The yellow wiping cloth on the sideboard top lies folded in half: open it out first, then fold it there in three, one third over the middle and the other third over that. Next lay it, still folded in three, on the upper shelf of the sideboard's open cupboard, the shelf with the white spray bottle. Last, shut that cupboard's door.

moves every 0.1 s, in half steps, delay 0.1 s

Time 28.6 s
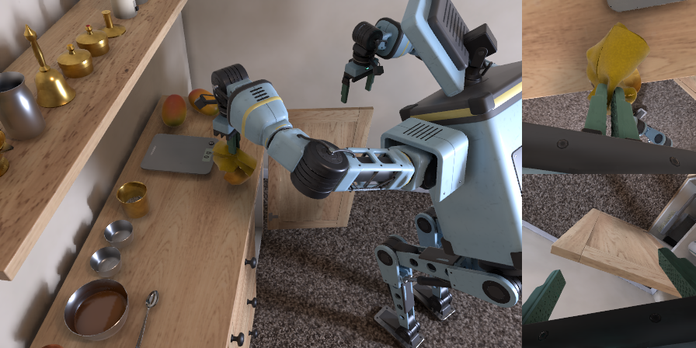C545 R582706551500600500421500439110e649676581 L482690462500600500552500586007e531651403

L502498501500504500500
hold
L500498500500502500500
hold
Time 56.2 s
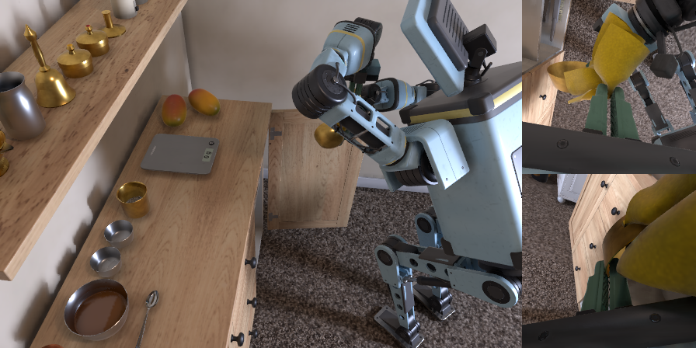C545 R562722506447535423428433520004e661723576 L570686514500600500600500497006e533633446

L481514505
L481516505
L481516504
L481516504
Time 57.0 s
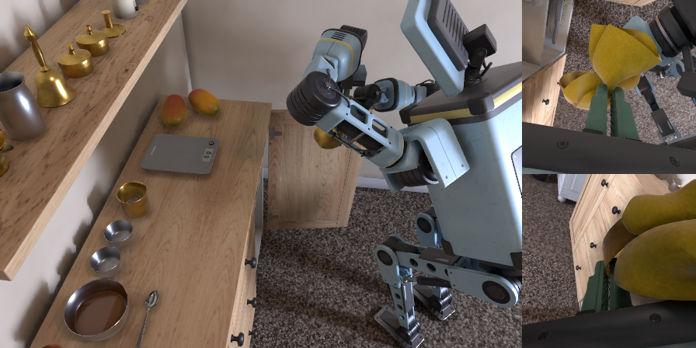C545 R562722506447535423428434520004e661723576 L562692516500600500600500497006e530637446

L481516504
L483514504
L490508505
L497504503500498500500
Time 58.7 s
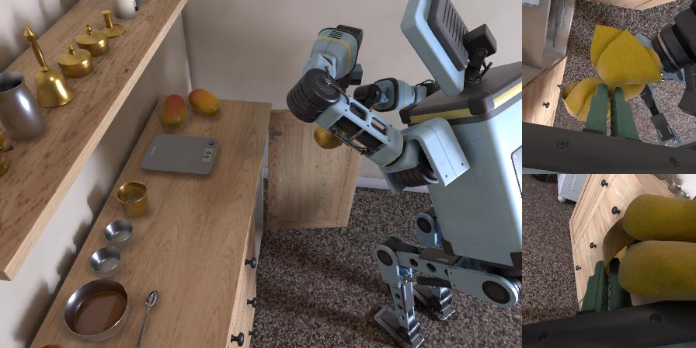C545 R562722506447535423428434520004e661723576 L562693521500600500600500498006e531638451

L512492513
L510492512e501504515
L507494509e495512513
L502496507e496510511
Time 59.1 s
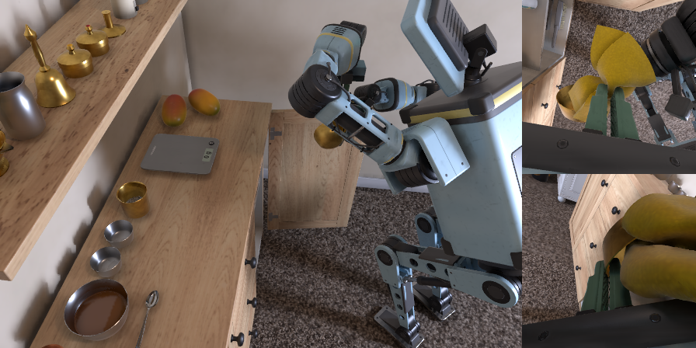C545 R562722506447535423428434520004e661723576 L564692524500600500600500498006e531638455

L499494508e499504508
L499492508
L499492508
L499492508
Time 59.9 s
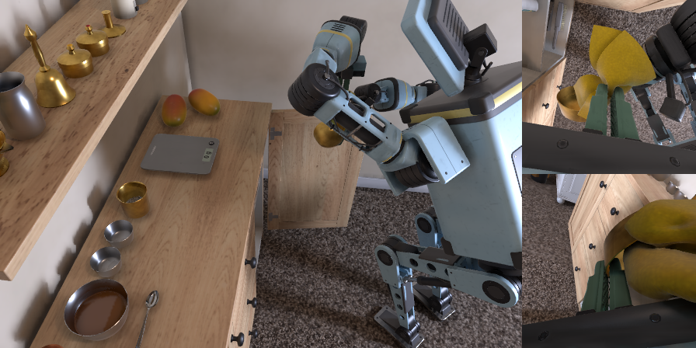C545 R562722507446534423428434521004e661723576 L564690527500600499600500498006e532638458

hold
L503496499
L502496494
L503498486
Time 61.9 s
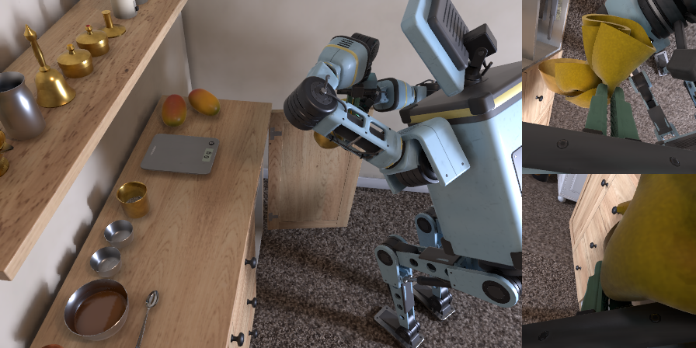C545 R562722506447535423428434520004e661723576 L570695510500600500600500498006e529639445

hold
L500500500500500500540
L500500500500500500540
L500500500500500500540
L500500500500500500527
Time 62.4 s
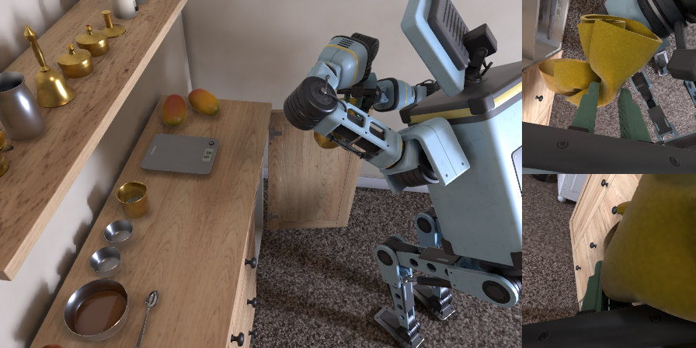C545 R562722506447535423428434520004e661723576 L570695510500600500600500498038e529639445

hold
hold
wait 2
L502498501
L502492501
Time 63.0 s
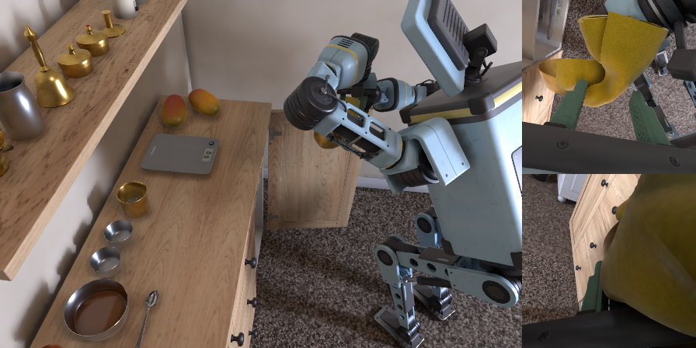C545 R562722506447535423428434520004e661723576 L570695510500600500600500498050e529639445

L499482502
L497472503
L496466505
L497468507
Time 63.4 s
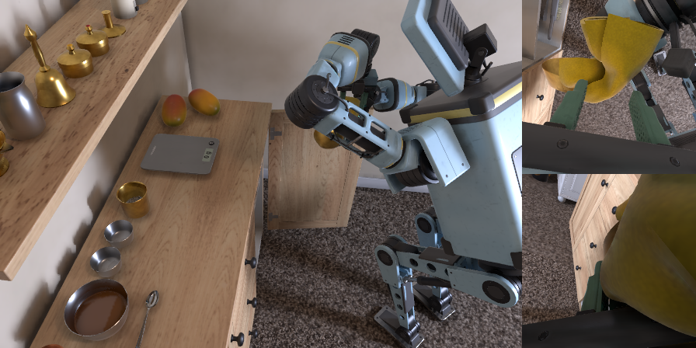C545 R562722506447535423428434520004e661723576 L570690511500600500600500498050e530637445

L496472509
L496474511
L492476514
L488478519
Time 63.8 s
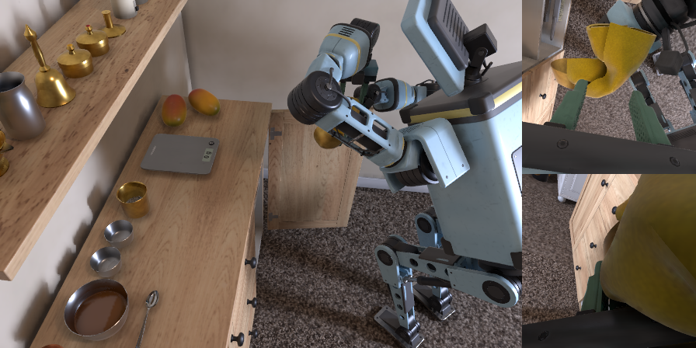C545 R562722506447535423428434520004e661723576 L569684513500600500600500498050e531635446

L485478522
L484480526e504500519
L483482528e504502523
L482484530
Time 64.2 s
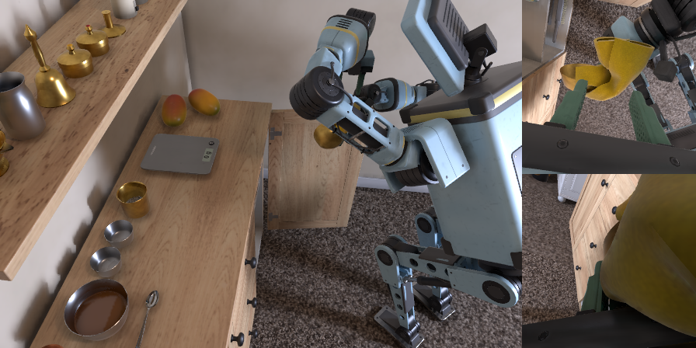C545 R562722506447535423428434520004e661723576 L565679518500600500600500498050e532635450

L483488528
L486492520
L491496512
hold
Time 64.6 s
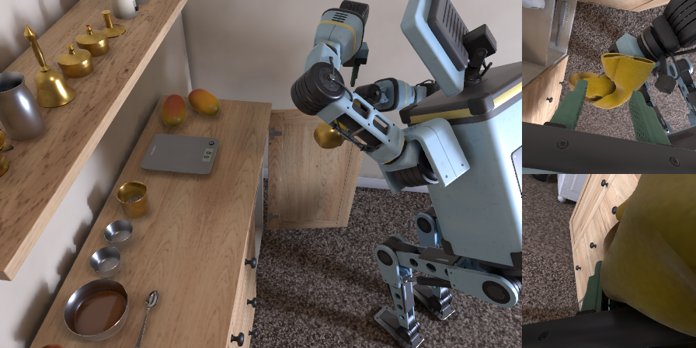C545 R562722506447535423428434520004e661723576 L562677523500600500600500498050e533634453

hold
hold
L498502499501498498492
L498504499500498494500
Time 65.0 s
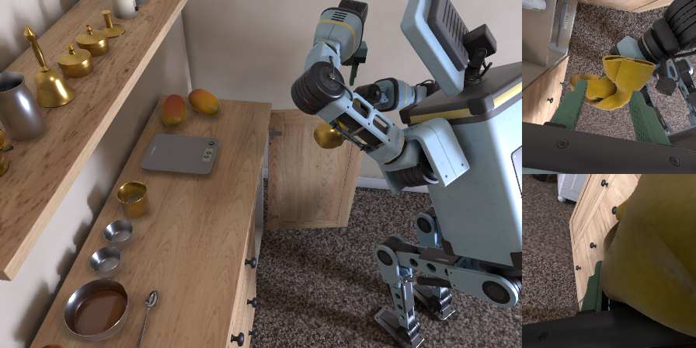C545 R562722506447535423428434520004e661723576 L562677524501600500600499499042e533635453

L496506499502496490500
L496508499504492484500
L496512499503490480500
L494512500503490480500
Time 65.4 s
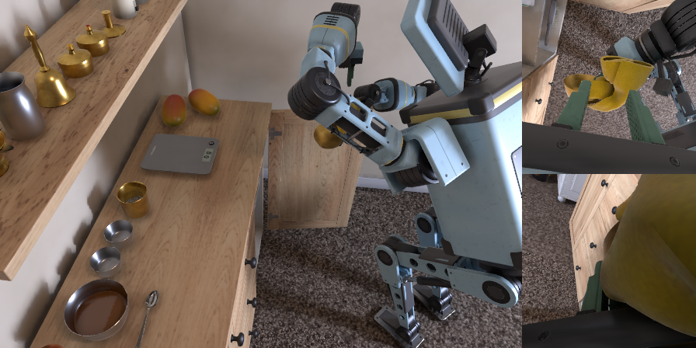C545 R562722506447535423428434520004e661723576 L561679523512599502599488503042e530638450

L494512500504490478500
L493512497504490478500
L493512497504490478500
L494512500503490480500
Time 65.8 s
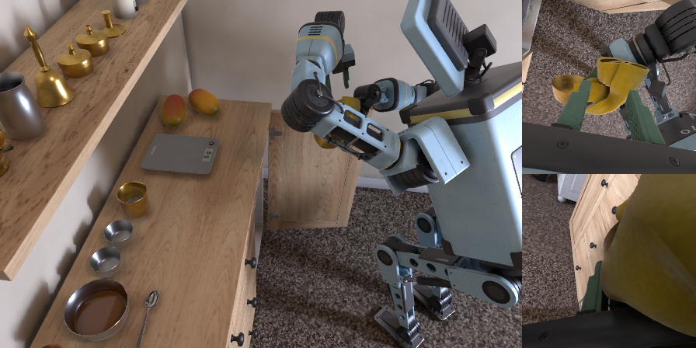C545 R562722506447535423428434520004e661723576 L560681523525597506596474509042e527642447

L494512500505490481500
L492510499504490478500
L492510499504490478500
L494512500504490478500
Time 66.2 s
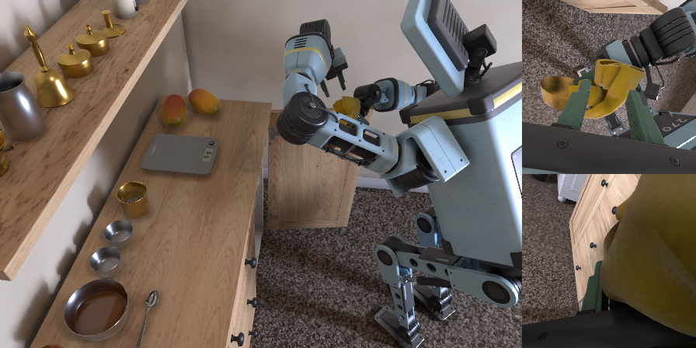C545 R562722506447535423428434520004e661723576 L558684523542590512589457516042e523649441

L494512500504490478500
L492510499504490478500
L492510499503490480500
L494512500503490480500
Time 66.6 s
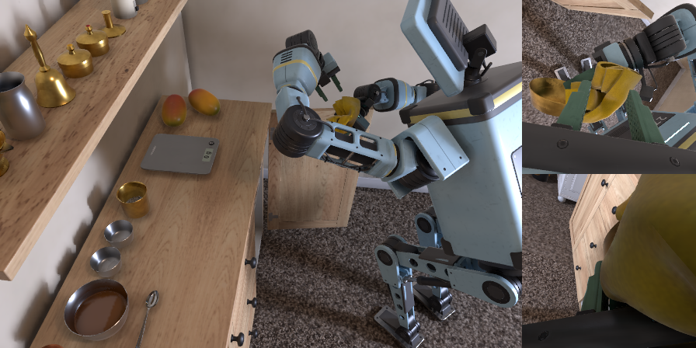C545 R562722506447535423428434520004e661723576 L557686523553583518580444521042e522654438

L494510498504490478500
L493510497506490479500
L492510499505490481500
L491508501503490482500
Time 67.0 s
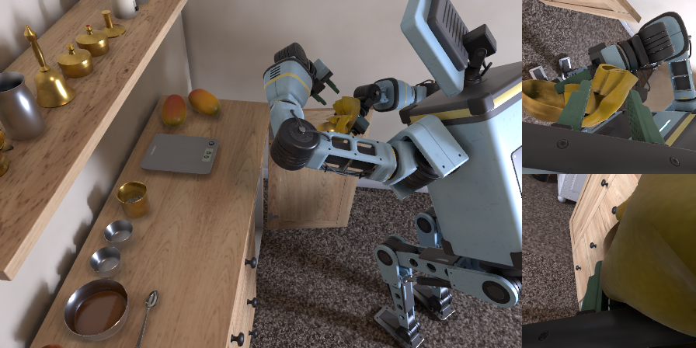C545 R562722506447535423428434520004e661723576 L555688522564573525569432524042e520660433

L495506502502494488500
L498504499501496492500
hold
hold
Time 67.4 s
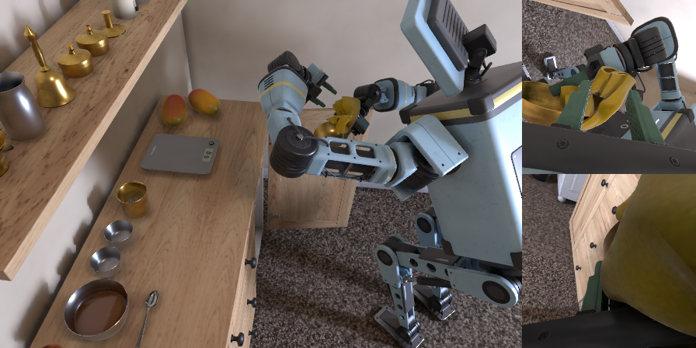C545 R562722506447535423428434520004e661723576 L554689523569567529561426526042e519663430

hold
L504508501500500500485
L509516504
L511520504
L512522502
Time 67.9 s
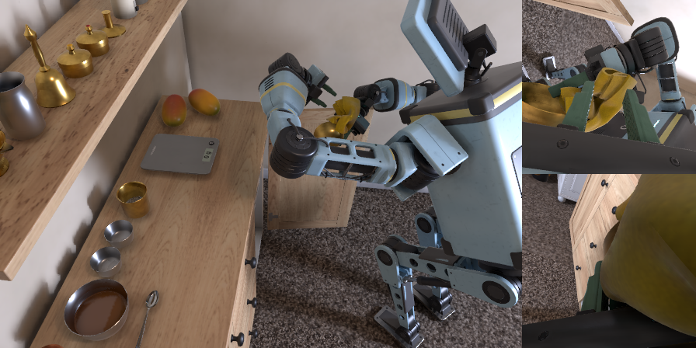C545 R562722506447535423428434520004e661723576 L555691523569567529561425526028e519664430

L514522503
L514518503
L513516505
L513514505
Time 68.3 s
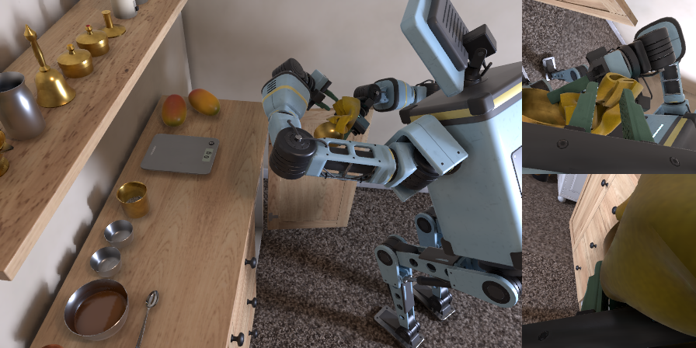C545 R562722506447535423428434520004e661723576 L558696524569567529561426526027e519665431

L511512504
L511512504
L511512504
L511510504
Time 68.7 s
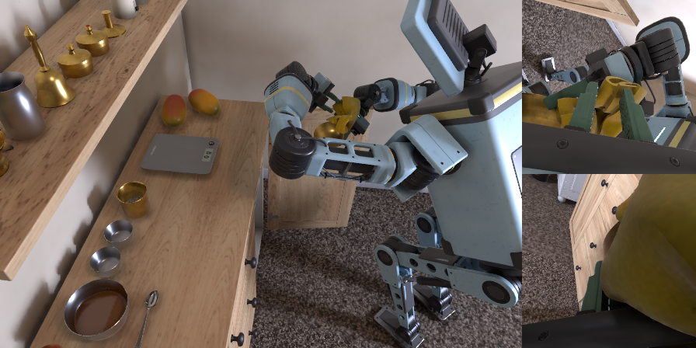C545 R562722506447535423428434520004e661723576 L561699525569567529561426526027e519665432

L511510504
L509510504
L506506502
hold
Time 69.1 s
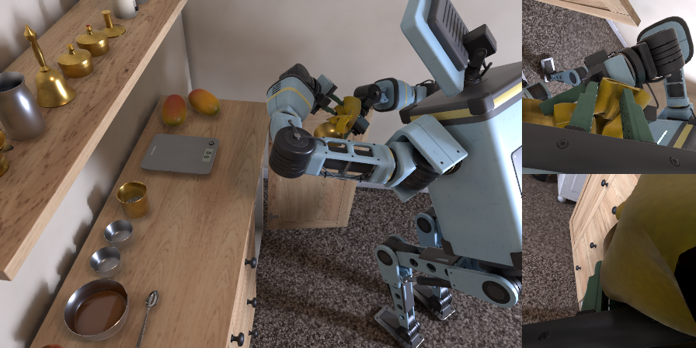C545 R562722506447535423428434520004e661723576 L563701526569567529561426526027e519666433

hold
L500500500500500500490
L500500500500500500490
L500500500500500500490
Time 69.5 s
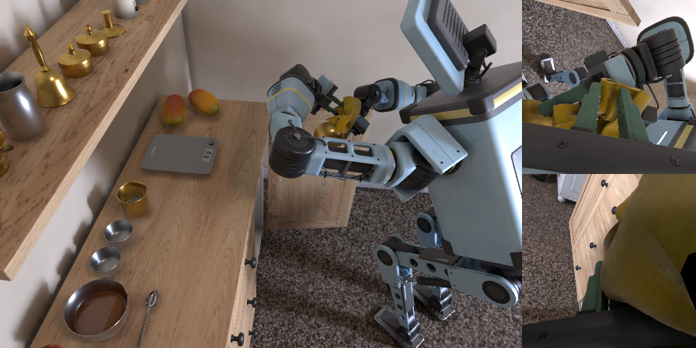C545 R562722506447535423428434520004e661723576 L563701526569567529561426526017e519666433

L500500500500500500491
L500500500500500500494
hold
hold
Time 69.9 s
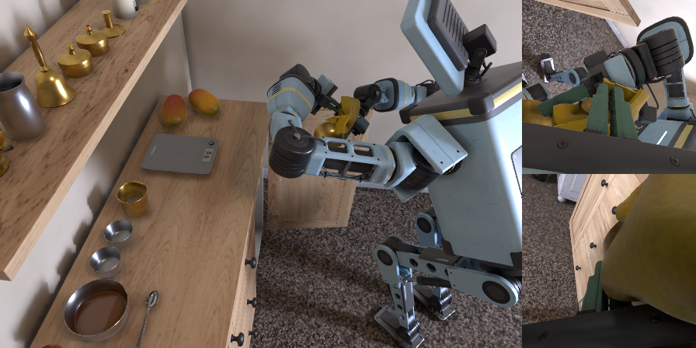C545 R562722506447535423428434520004e661723576 L563701526569567529561425526005e519666433

hold
hold
L500502500500500500490
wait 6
L499494502
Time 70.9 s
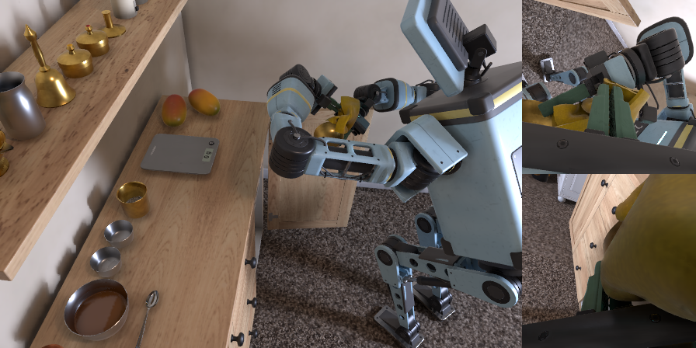C545 R562722506447535423428434520004e661723576 L563701526569567529561425526004e519666433

L497488503
L496486505
L496486505
L496486505
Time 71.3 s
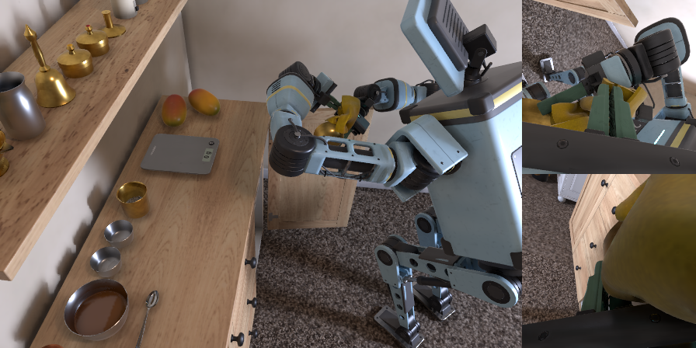C545 R562722506447535423428434520004e661723576 L562698527569567529561425526003e519665434

L496484505
L496484505
L493486506
L493486506
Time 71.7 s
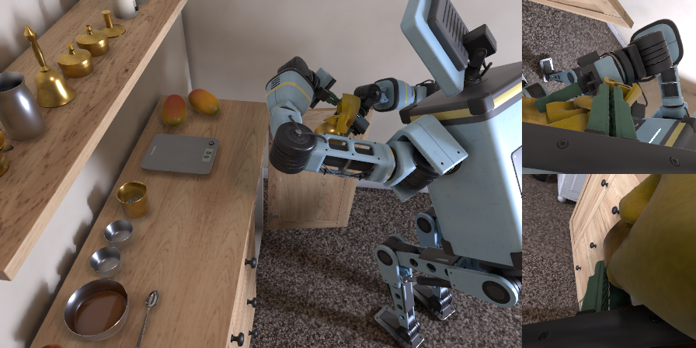C545 R562722506447535423428434520004e661723576 L561695527569567529561425526003e519664434

L494488504
L497492501
hold
hold
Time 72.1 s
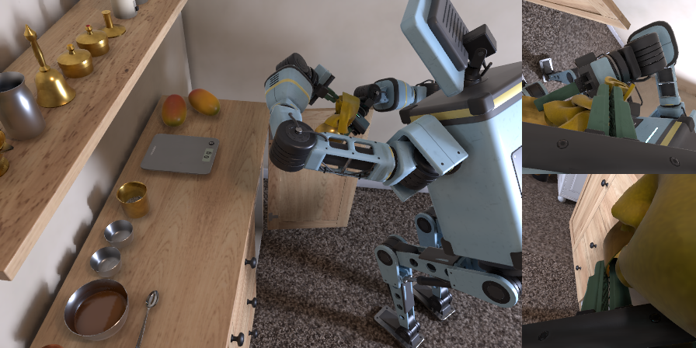C545 R562722506447535423428434520004e661723576 L560693528569567529561425526003e519663435

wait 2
L503494503
L505490508
L506488511e499500513
L509488510e499506515
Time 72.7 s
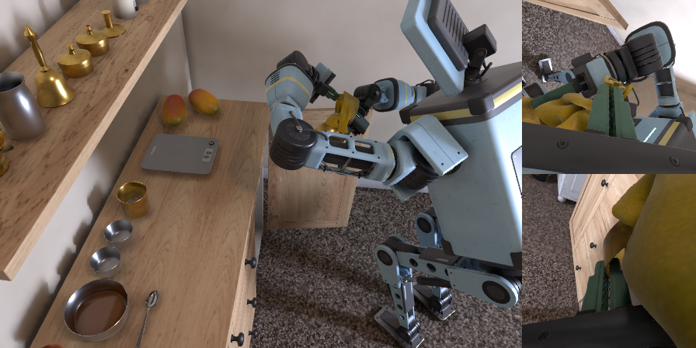C545 R562722506447535423428434520004e661723576 L561691530569567529561425526003e519662437

L507488509e499506515
L507488509e499504513
L507486509
L507488509
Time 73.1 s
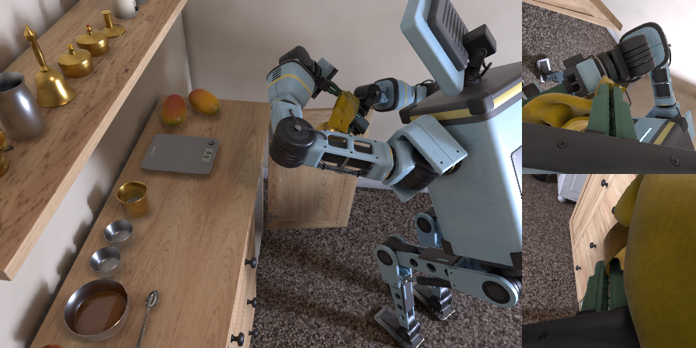C545 R562722506447535423428434520004e661723576 L563689532569567529561425526003e519663440

L505490508
L502494507
L500494506
L500496506
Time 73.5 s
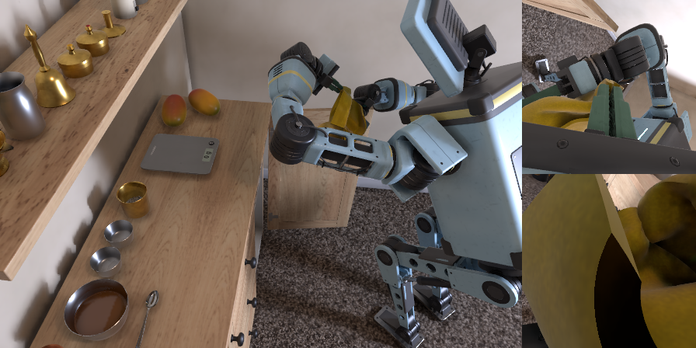C545 R562722506447535423428434520004e660723576 L563687533569567529561425526003e519662441

L502496507
L500496506
L499494508
L499494508
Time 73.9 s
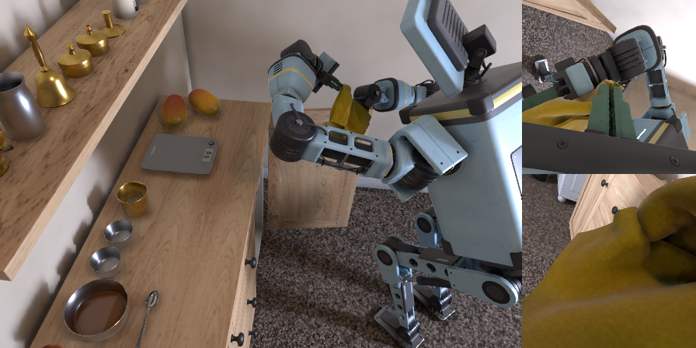C545 R562722506447535423428434520004e660723576 L563686535569567529561425526003e520661443

hold
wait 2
L499498502
L500496506
L500494506
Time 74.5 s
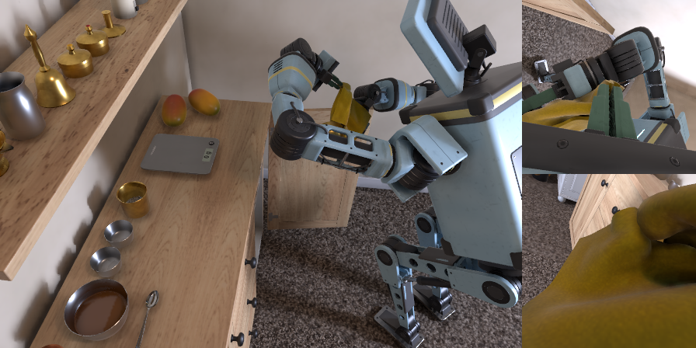C545 R562722506447535423428434520004e660723576 L563685536569567529561425526003e520661444

L500496506
L500496506
L500496506e498508510
L500494506e498512512
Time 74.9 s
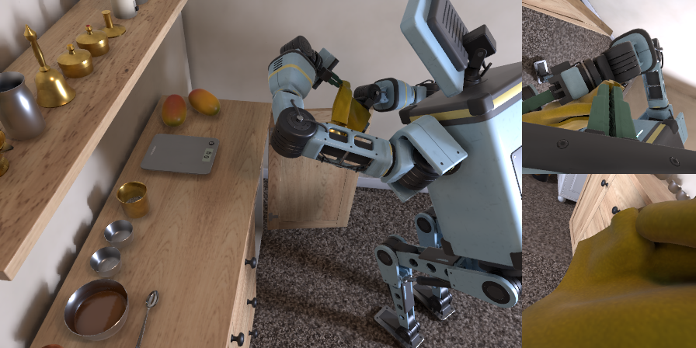C545 R562722506447535423428434520004e661723576 L563684537569567529561425526003e520661446

L500494506e499508508
L500496506e500504511
L500494506
L500494506
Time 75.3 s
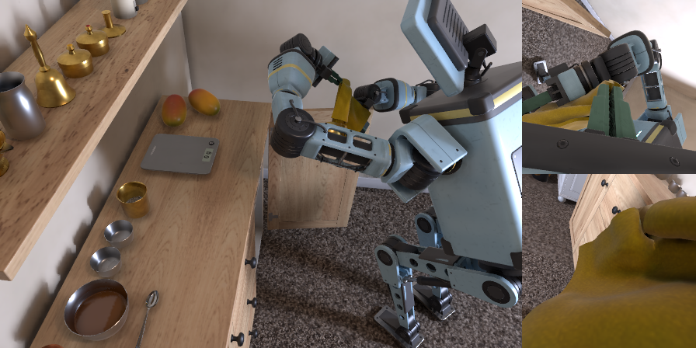C545 R562722506447535423428434520004e661723576 L563683539569567529561425526003e520662447

L500494506
L500494506
L500496506
hold
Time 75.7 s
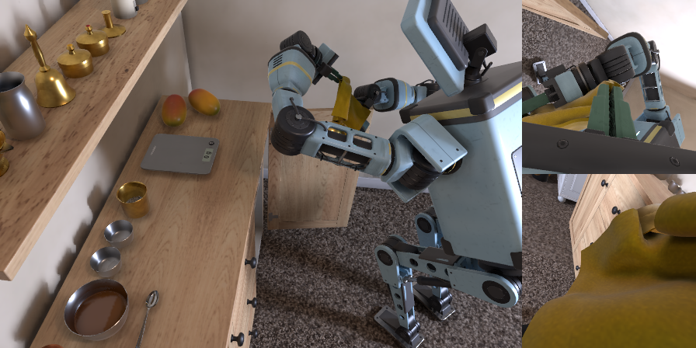C545 R562722506447535423428434520004e661723576 L563682540569567529561425526003e520662449

hold
hold
L500498504
L500496506
L499494508
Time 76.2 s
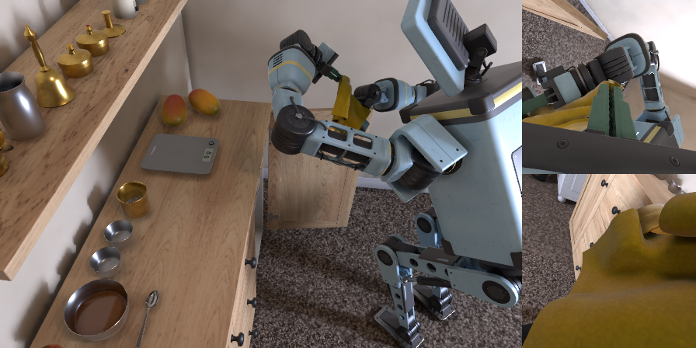C545 R562722506447535423428434520004e661723576 L563682541569567529561425526003e520661450

L499494508
L500494506
L500494506
L500494506
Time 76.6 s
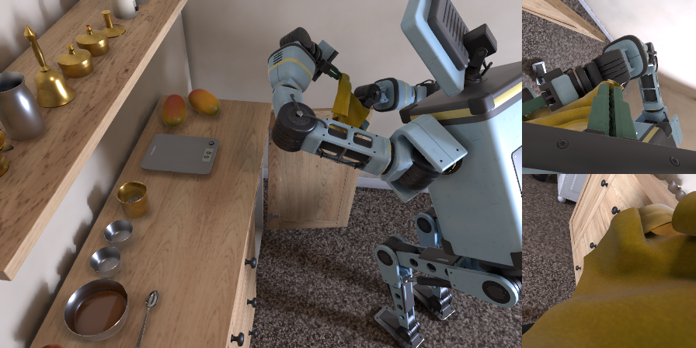C545 R562722506447535423428434520004e661723576 L563681542569567529561425526003e521661451

L500494506
L500494506
L502494507
L501494509
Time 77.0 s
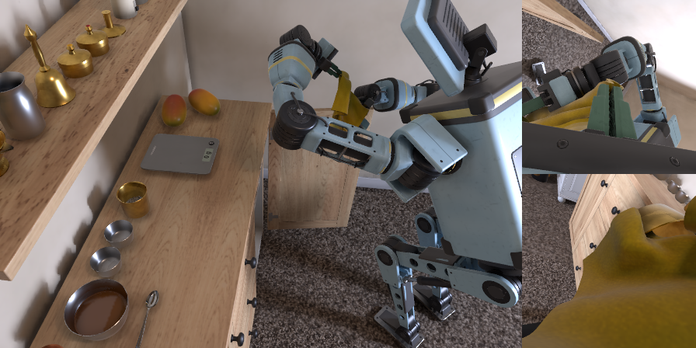C545 R562722506447534423428434520004e661723576 L563679544569567529561426526003e521660453

L499494508
L499494504502500501500
L499496502
hold
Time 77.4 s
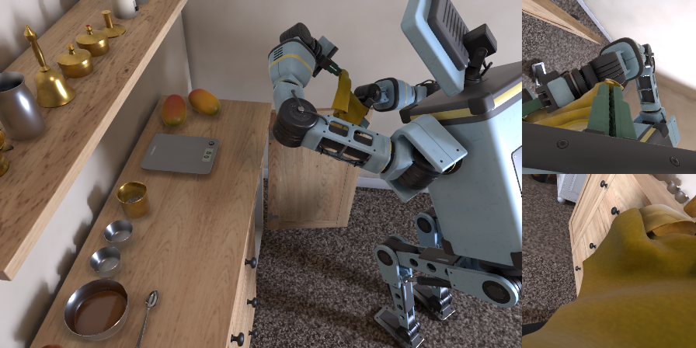C545 R562722507446534423428434521004e661723576 L563679545569567529562426526003e521660454

hold
L499496504
L498496506
L500494506
L502494507
